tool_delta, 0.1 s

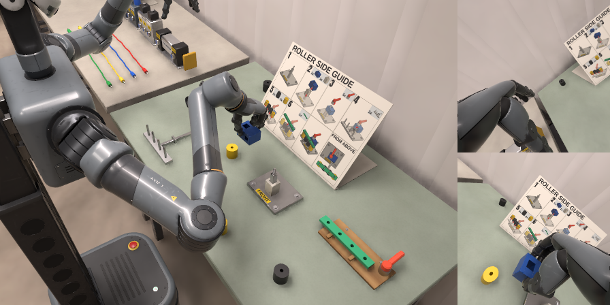R 56 738 865, 0 100 1, 81 0 59, 38, tips 17 20 123, 26 75 124, 6 75 124, -14 43 57. L -165 554 1258, 0 100 0, -85 0 -53, 96, tips 17 13 122, 29 -106 123, 6 -107 125, -18 -107 121. Base. Camera 892, 0 70 72, 100 0 0

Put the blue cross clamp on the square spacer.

R447494488501499502485t502519496i499490498m500491497r500500500 L500500500500500500500 B500500500
